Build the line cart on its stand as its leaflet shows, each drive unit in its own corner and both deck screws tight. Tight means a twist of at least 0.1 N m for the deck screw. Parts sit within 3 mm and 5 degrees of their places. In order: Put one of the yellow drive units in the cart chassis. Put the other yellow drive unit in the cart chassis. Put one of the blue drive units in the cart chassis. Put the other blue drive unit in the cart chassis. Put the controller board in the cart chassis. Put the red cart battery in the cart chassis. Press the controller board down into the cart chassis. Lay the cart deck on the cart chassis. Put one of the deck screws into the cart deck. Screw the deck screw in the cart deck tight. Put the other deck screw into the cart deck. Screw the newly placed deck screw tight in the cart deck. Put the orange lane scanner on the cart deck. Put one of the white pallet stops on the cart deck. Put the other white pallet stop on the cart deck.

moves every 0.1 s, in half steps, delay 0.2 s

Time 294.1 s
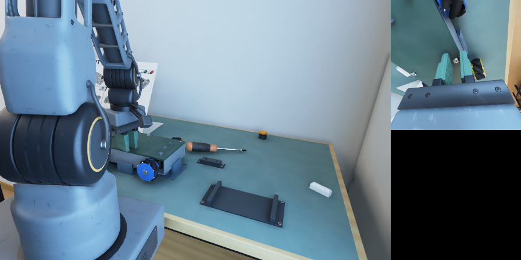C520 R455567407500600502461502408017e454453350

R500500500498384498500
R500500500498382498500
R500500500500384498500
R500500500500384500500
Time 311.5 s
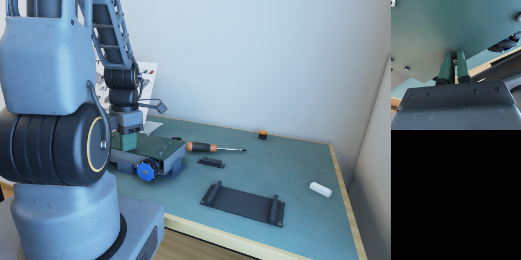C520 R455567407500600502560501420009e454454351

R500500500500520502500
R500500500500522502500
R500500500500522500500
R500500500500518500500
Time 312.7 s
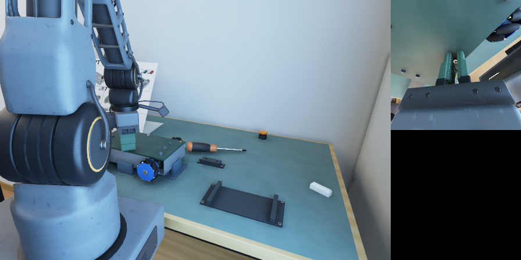C520 R455567407500600502538502407009e454453350

R500500500500500500508
hold
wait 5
R500500500500478500500
R500500500500436500500
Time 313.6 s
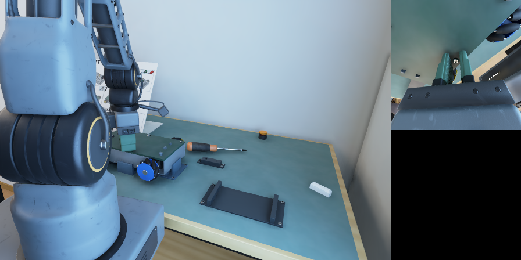C520 R455567407500600502538502407017e454453350

R500500500500432498500
R500500500500464498500
hold
hold
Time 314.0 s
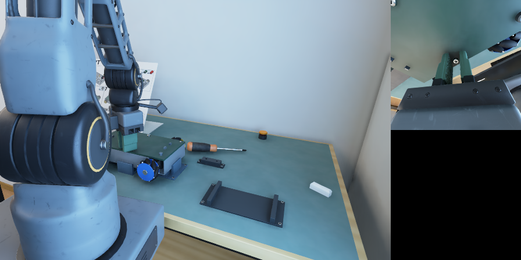C520 R455567407500600502569502428017e454453350

hold
hold
R500500500500500500483
hold
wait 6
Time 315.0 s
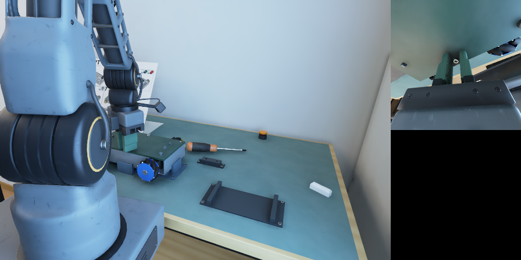C520 R455567407500600502570502429016e454454350

hold
hold
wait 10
R500500500500506502500
R500500500500514502500
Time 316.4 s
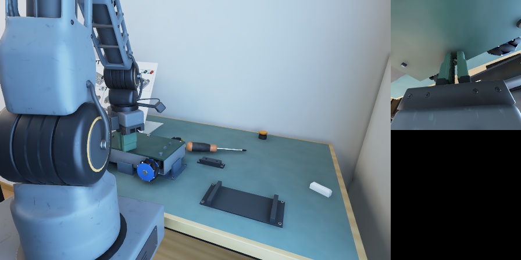C520 R455567407500600502570502429009e454454350

R500500500500520500500
R500500500500522500500
R500500500500522500500
R500500500500522500500
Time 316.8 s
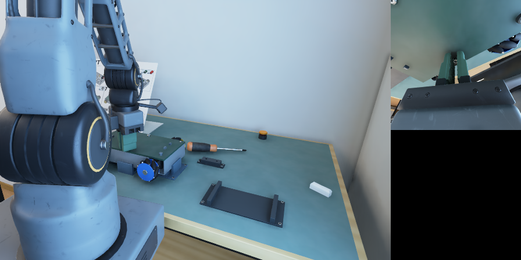C520 R455567407500600502562502421009e454454350

R500500500500520500500
R500500500500520500500
R500500500500522500500
R500500500500522500500
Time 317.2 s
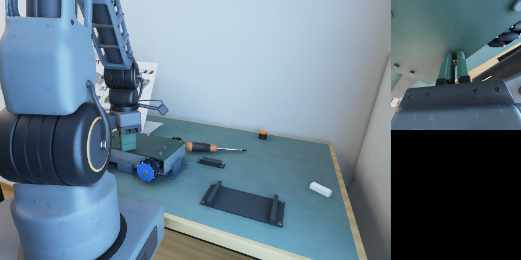C520 R455567407500600502549502413009e454454350

R500500500500522502500
R500500500500516502500
R500500500500510500500
R500500500500508500500
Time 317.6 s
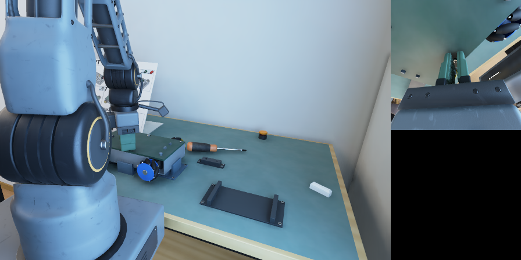C520 R455567407499600502534502406009e454454350

R500500500500508500500
R500500500500508500500
R500500500500508500500
R500500500502508500500
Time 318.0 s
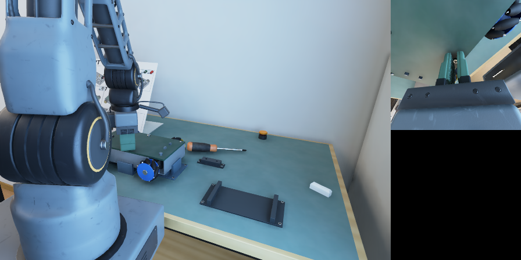C520 R455567407500600502529502404009e454454350

R500500500502508500500
R500500500500498500500
hold
hold
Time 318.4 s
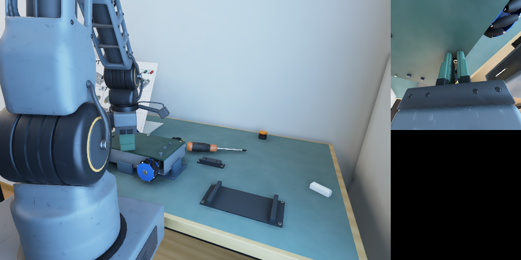C520 R455567407500600502525502403009e454453350

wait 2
R500500500500502500514
R500500500500502500508
R500500500500500500500
hold
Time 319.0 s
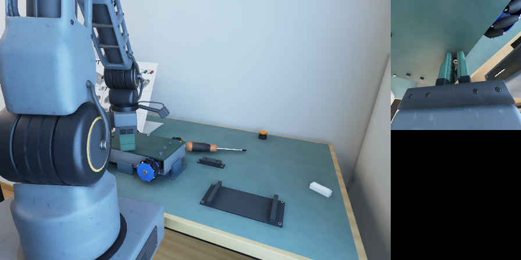C520 R455567407500600502526502404009e454453350

hold
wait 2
R500500500500500500483
hold
hold
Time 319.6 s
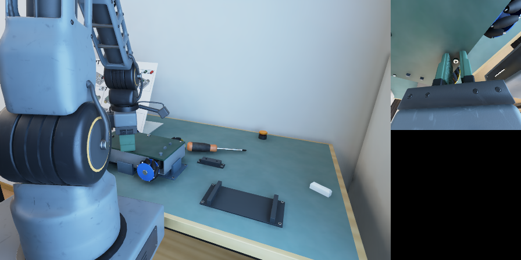C520 R455567407500600502527502404013e454453350

hold
hold
hold
R500500500500512500500
R500500500500524500500
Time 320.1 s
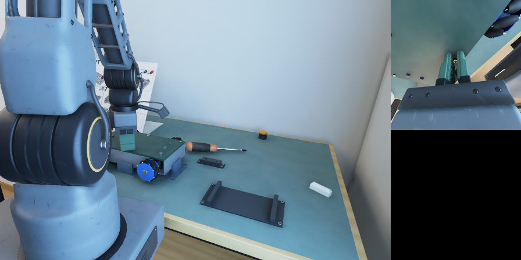C520 R455567407500600502527502404009e454453350

R500500500500530502500
R500500500500530502500
R500500500500530500500
R500500500500530500500
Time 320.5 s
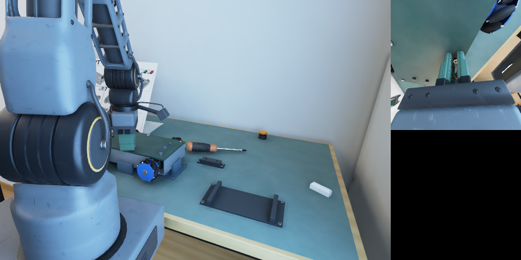C520 R455567407499600502507502400009e454454350

R500500500500528500500
R500500500500526500500
R500500500502520500500
R500500500502514500500
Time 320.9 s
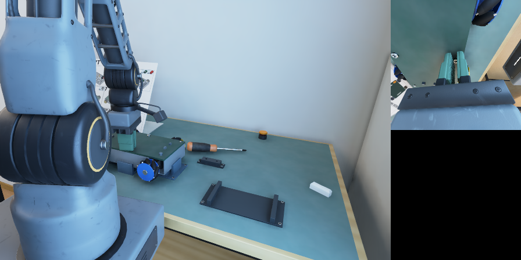C520 R455567407500600502485502401009e454454350

R502500500500510500500
R500500500500506500500
R500500500500504500500
hold
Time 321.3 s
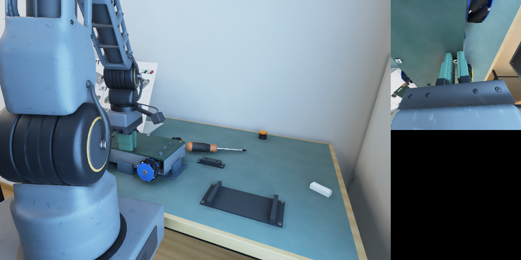C520 R455567407500600502477502403009e454453350

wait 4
R500500500500500500515
hold
hold
hold
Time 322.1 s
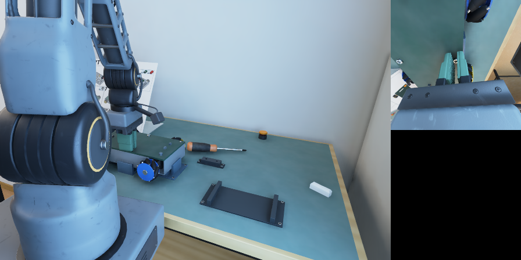C520 R455567407500600502476502403009e454453350

hold
hold
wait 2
R500480500500500500528
R504460502
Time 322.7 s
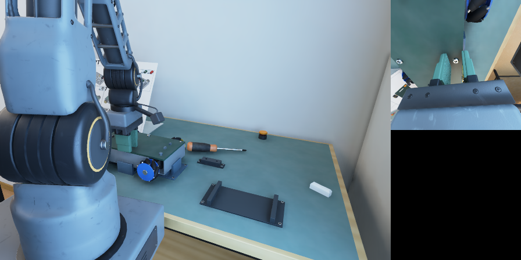C520 R455567407500600502476502403024e454453350

R519454510500494498500
R539460523501488496500
R560476536501480490500
R575490542502474486500
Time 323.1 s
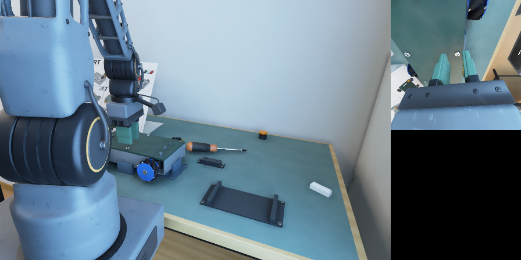C520 R458559408501600502479503402035e454452345

R581500547502472486500
R583502547504472486500
R583500547504472486500
R583500547502472486500
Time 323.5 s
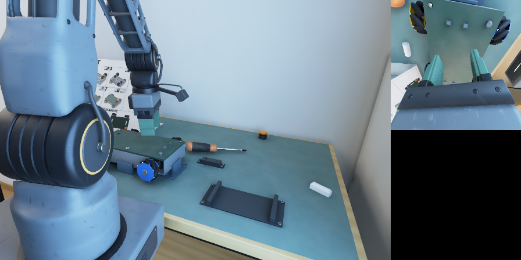C520 R474557418509599505499505400052e458454352

R584500549502470486500
R585500547504470484500
R583500545504472484500
R581502547504472486500
